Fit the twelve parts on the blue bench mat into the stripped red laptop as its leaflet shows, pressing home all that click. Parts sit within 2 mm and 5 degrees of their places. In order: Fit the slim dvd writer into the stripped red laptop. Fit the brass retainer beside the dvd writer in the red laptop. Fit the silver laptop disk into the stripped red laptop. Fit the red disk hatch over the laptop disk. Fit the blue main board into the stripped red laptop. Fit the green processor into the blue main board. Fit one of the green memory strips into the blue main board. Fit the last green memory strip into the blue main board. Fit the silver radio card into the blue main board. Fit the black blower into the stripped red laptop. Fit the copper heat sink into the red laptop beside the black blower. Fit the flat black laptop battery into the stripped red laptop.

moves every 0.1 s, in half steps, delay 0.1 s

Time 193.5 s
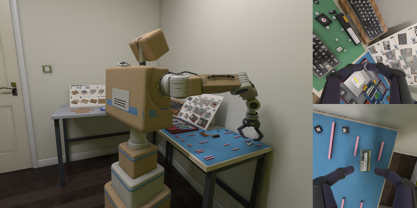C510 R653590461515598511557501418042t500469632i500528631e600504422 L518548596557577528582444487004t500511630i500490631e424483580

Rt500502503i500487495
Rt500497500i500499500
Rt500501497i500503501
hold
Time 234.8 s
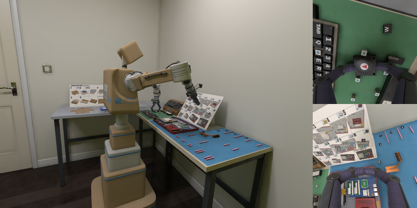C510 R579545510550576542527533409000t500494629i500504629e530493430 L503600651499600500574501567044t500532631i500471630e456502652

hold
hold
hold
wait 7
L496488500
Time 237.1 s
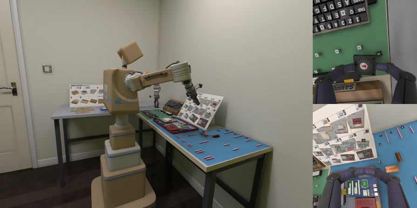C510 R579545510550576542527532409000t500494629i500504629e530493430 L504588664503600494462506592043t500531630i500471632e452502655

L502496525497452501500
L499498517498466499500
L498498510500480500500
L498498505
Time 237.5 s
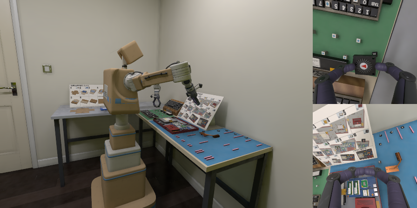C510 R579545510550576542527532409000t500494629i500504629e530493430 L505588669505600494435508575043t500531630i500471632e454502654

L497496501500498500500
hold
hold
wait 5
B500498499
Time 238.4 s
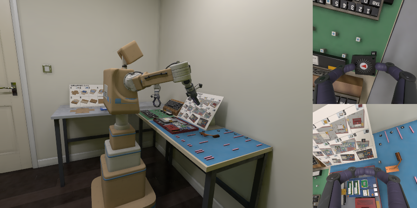C510 R579545510550576542527532409000t500494629i500504629e530493430 L506588669505600494433507574043t500531630i500471632e455502653

B500492498
B499484496
B499476493
B498468490
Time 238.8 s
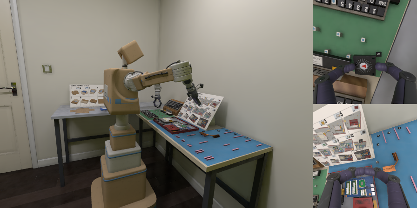C510 R581545505551576541526532409000t500494629i500504629e531493427 L509588665505600494434508575043t500531630i500471632e457502650

L499496493t500495499i500512495 B498461488
L495498496 B498453485
B497448484
B496441482
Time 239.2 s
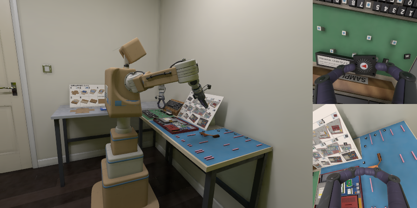C510 R587545482552576539523532408000t500494629i500504629e534493408 L521588645504600494437508577043t500531631i500471631e467502634

B496437481
B496433479
B496430479
B496429478
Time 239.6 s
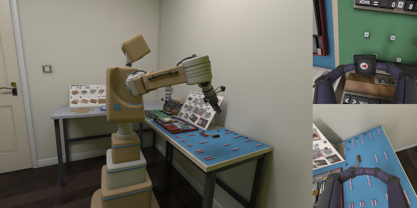C510 R594545448554576536517532407000t500494629i500504629e536493378 L538588614504600493441508581043t500531631i500471631e483502607

B496428478
B496429478
B496432479
B496435480
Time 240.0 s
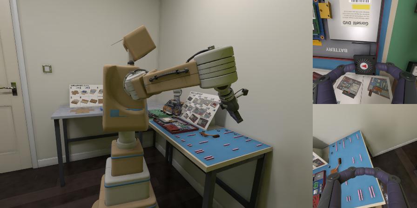C510 R600545408557576533511533406000t500494629i500504629e538493342 L555588577503600493447507584043t500531631i500471631e499502575

B496440482
B497444483
B497448484
B498455486
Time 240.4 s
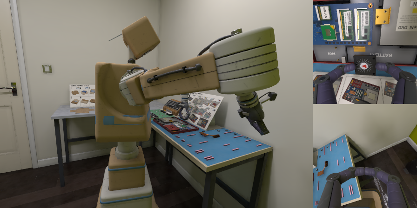C510 R602545375558575530506533406000t500494629i500504629e537493312 L566588547503600493452507587043t500531631i500471631e512503546

B498462489
B498469491
B499477493
B500486495
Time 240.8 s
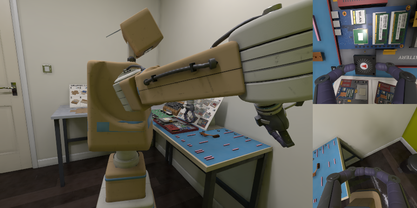C510 R603545356559575528503533406000t500494629i500504629e536493293 L573588528503600493454507589043t500531631i500471631e519503528

hold
hold
hold
hold
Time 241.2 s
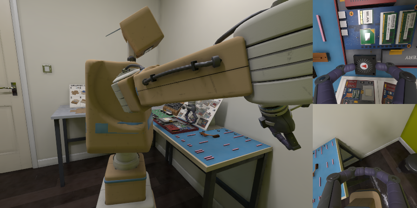C510 R603545353560576527502532405000t500494629i500504629e535493289 L574588526503600493455508589043t500531631i500471631e521503523

hold
hold
hold
hold
L500502498
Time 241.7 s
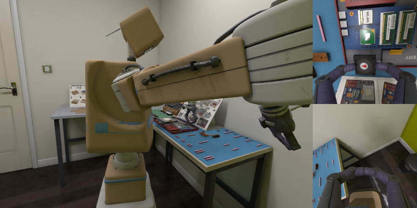C510 R603545353559576527502533405000t500494629i500504629e535493288 L574588525503600493455507589043t500531631i500471631e521503524

L505506497
L505508495
L503508494
L500508498
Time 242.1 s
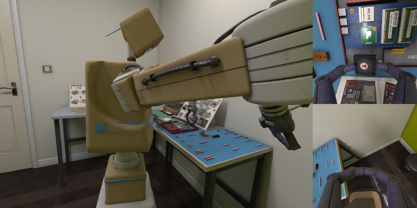C510 R603545353559576527502532405000t500494629i500504629e535493289 L575590525503600493455507589043t500531631i500471631e522504522

L498508500
L498508500
L498506500i500512494
L496504499
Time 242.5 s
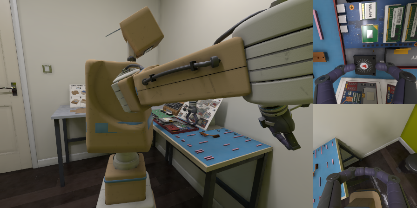C510 R603545353560576527502532405000t500494629i500504629e535493289 L576592525503600493455507589043t500531631i500471631e523505520

L494504499
L494504499
L496502499
L496500499
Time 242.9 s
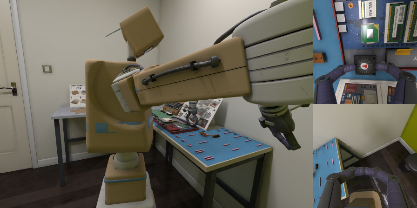C510 R603545353560576527502532405000t500494629i500504629e535493289 L576593525503600493455507589043t500532631i500472631e523506520

hold
hold
L494498499498500498500
L490498498496500497500
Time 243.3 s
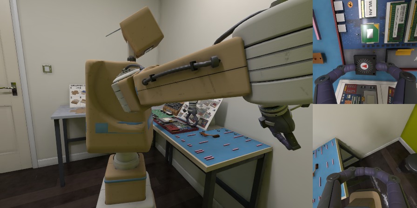C510 R603545353559576527502532405000t500494629i500504629e535493289 L576594525503600493455507589043t500532631i500472631e523507520

L486500498495500495500
L486500498495500495500
L488502498495500495500
L492502497
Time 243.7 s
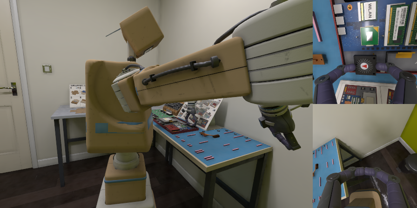C510 R603545353559576527502532405000t500494629i500504629e535493288 L575594524506599490455511589043t500532631i500472631e520507525

hold
hold
hold
hold
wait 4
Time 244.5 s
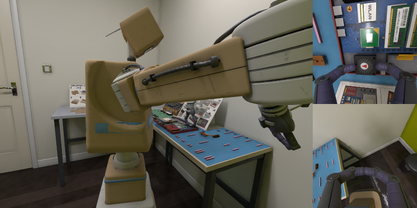C510 R603545353559576527502532405000t500494629i500504629e535493289 L574595524507599489455513589043t500532631i500472631e518507527

L498498500498500500500
L498500500
L496504499
L496504499
L496504499
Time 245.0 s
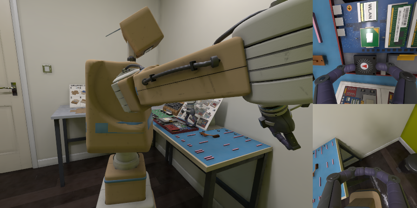C510 R603545353560576527502532405000t500494629i500504629e535493289 L574596524507599488455514588043t500532631i500472631e518507527

L498504500
L498504500
L496498499
hold
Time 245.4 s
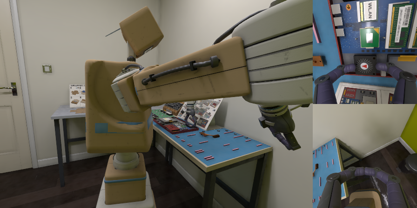C510 R603545353560576527502533405000t500494629i500504629e535493289 L574596524507599488455514588043t500532631i500472631e519508527

L498498500
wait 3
Lt500495499i500508496
L498498498t500498500i500503499
Lt500501502i500499500
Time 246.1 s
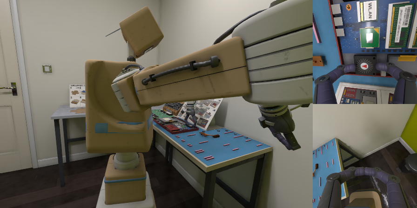C510 R603545353560576527502532405000t500494629i500504629e535493289 L574596524507599488455514588043t500532631i500472631e518508527

Lt500503505i500497500
Lt500504506i500495501
L498498500
Lt500503503
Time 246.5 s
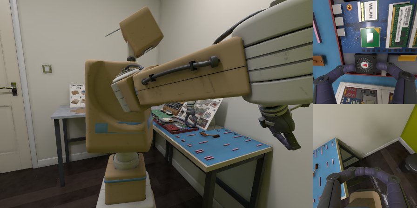C510 R603545353560576527502533405000t500494629i500504629e535493289 L574596524507599488455514588047t500534635i500469631e519508527

Lt500502501
Lt500504501
Lt500503499
Lt500501497
hold
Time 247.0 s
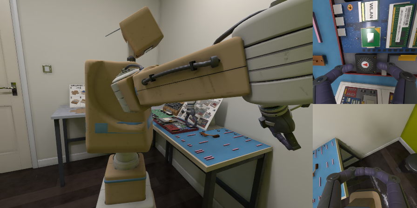C510 R603545353559576527502533405000t500494629i500504629e535493289 L574596524507599488455514588051t500535635i500467632e519508526

Lt500501498
Lt500502500
hold
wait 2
Lt500502500
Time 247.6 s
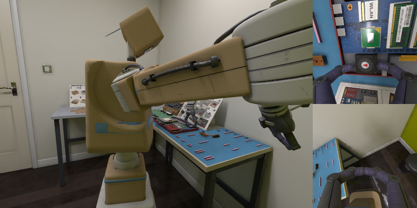C510 R603545353560576527502533405000t500494629i500504629e535493289 L574596524507599488455514588052t500535633i500467632e519508527

hold
hold
hold
Lt500502500
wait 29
L496498501
L496496501
L496486501
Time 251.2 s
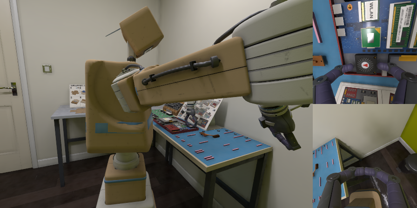C510 R603545353559576527502532405000t500494629i500504629e535493289 L574596524507599488455514588052t500536633i500467632e519508527

L498476502
L498472500
L496474497t500497500i500497504
L496482497t500498502
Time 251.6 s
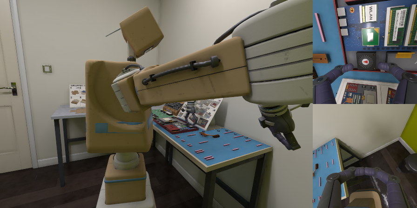C510 R603545353559576527502532405000t500494629i500504629e535493289 L575592524507599488455514588054t500537633i500467632e518506527

Lt500499502
hold
hold
L496486499t500494495i500505495
L499474496500496500500
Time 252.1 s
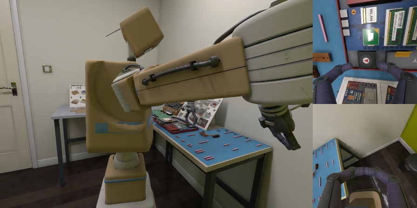C510 R603545353559576527502532405000t500494629i500504629e535493289 L575591524507599488455514588055t500536635i500464636e518505527

L510476475498478502500i500505496
L522486453495458505500t500501501i500502500e530494464
L525494441495440507500t500494499i500512496e533498459
L524496439493428509500t500500501i500504498e529504458
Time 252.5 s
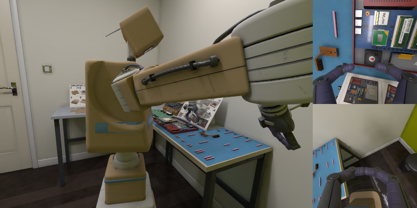C510 R603545353560576527502532405000t500494629i500504629e535493289 L577587519507599487441515580044t500530630i500469631e520503524

L521498441493424509500t500492497i500513495e527502458
L519498442493424509500t500503500i500495502
L517496442493424509500e523508459
L517498442491424509500e520508461
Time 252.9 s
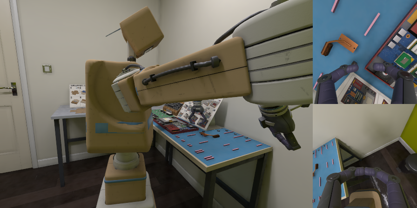C510 R603545353559576527502532405000t500494629i500504629e535493289 L584586506508599487408512536030t500525629i500479628e526503516

L519496444491426509500e521506457
L519496444492428511500i500498500e525504445
L518496448494440509500e523504441
L519496454495452505500
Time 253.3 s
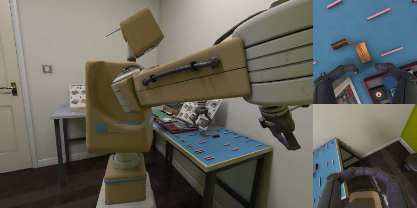C510 R603545353559576527502532405000t500494629i500504629e535493289 L589586493508599485402505481042t500530630i500471631e530504507

L513496466495466503500
L506500477498482502500
L500504490500492500500
L496508499
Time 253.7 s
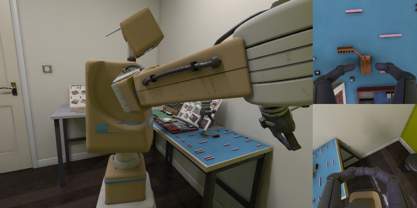C510 R603545353559576527502533405000t500494629i500504629e535493289 L593586486508598484410500456043t500530630i500470631e533505498

L495508503
L494506501
L494504501
L493504503
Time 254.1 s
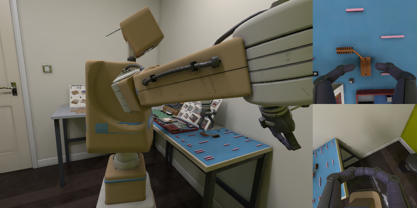C510 R603545353559576527502532405000t500494629i500504629e535493289 L593588485508598485411500454043t500530630i500470631e533507497

L494504501
hold
hold
L492498501
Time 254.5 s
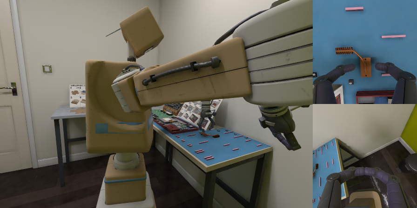C510 R603545353559576528502533405000t500494629i500504629e535493289 L593589485508598485411501455043t500530630i500470631e534507497

hold
hold
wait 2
L494498501
L491498503
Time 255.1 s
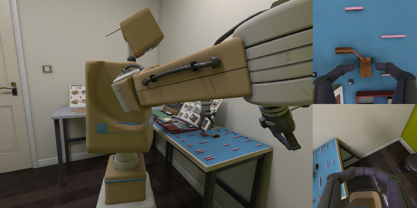C510 R603545353559576528502533405000t500494629i500504629e535493289 L593590485508598485411501455043t500530630i500470631e533507497

hold
hold
hold
L494506499
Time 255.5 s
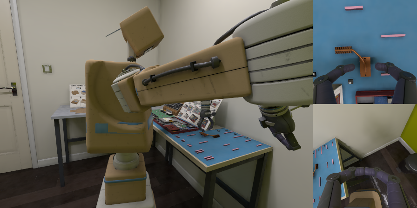C510 R603545353559576528502533405000t500494629i500504629e535493289 L593590486508598485411501455043t500530630i500470631e533507498

L494516501
L494526501
L494530499498500500500
L494526499
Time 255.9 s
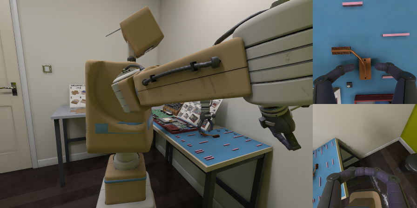C510 R603545353559576528502533405000t500494629i500504629e535493289 L593594485508598485411500455043t500530630i500470631e533510497

L494516499
hold
hold
hold
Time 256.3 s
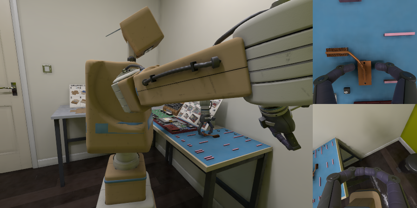C510 R603545353559576528502533405000t500494629i500504629e535493289 L593598485508598484411500455043t500530630i500470631e534513496

L494498501t500493500i500505500
hold
Li500505500
Li500505500
Lt500499500i500505500
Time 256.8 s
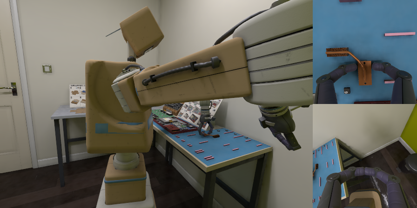C510 R603545353559576528502533405000t500494629i500504629e535493289 L593598485508598484411500455032t500524630i500475631e534513496

Lt500498500i500505500
Lt500497500i500505500
Lt500497500i500499500
Lt500500499i500502499
Lt500498498i500507497
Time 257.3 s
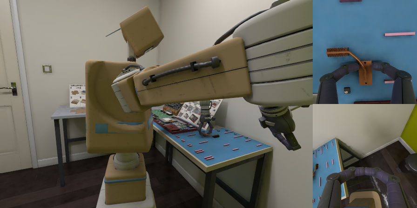C510 R603545353560576528502533405000t500494629i500504629e535493289 L593598485508598484411500455026t500521630i500479631e534513496

Lt500495497i500512494
Lt500493497i500513494
Lt500492497i500513494
hold
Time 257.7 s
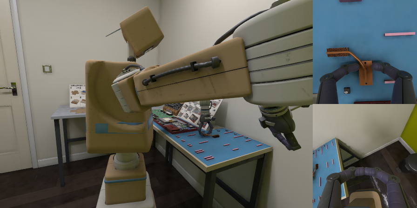C510 R603545353559576528502533405000t500494629i500504629e535493289 L593598485508598484411500455025t500522630i500480631e534513496

Lt500492496
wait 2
L496488501
L494476501
L489454504
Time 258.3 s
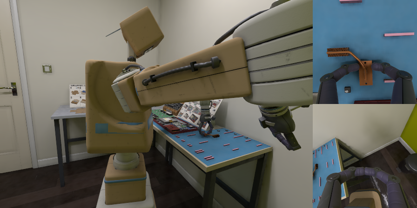C510 R603545353559576528502533405000t500494629i500504629e535493289 L593596485508598484411500455025t500522630i500480631e534512496

L478438513500500502500
L458436536e475450571
L434446558498500502500e455456606
L419466578e440470612
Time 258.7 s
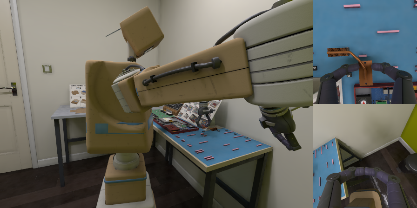C510 R603545353559576528502533406000t500494629i500504629e535493289 L588584490508598484411500455025t500522630i500480631e530504506

L416486582495502503500e437478593
L417500576
L425504565497500504500
L439506553497500504500
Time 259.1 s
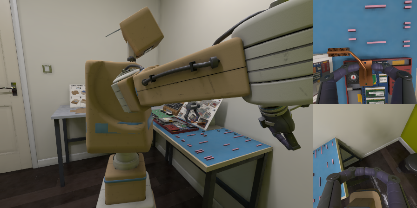C510 R603545353559576528502533405000t500494629i500504629e535493289 L571582507507598482411498455025t500522630i500480631e516499529

L452506545
L471506532
L483506518
L491508509
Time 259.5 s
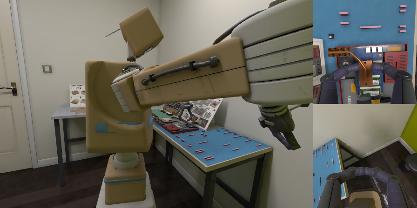C510 R603545353560576527502532405000t500494629i500504629e535493289 L562584515506598481411497455025t500522630i500480631e507500537

L495510503
L498510500
L498508498
L498506498
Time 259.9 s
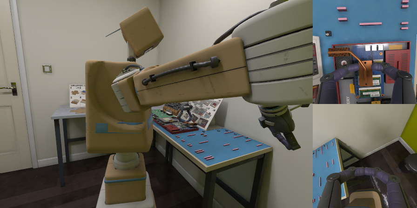C510 R603545353559576527502532405000t500494629i500504629e535493289 L562587516505598481411496455025t500522630i500480631e506502538

L498504500
L498502500
L498500500
hold
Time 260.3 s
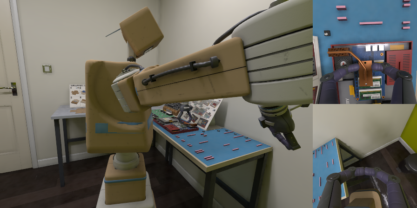C510 R603545353560576527502532405000t500494629i500504629e535493289 L562588516505598481411496455025t500522630i500480631e507503538

L498498500
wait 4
L500496500
L500496498
hold
hold
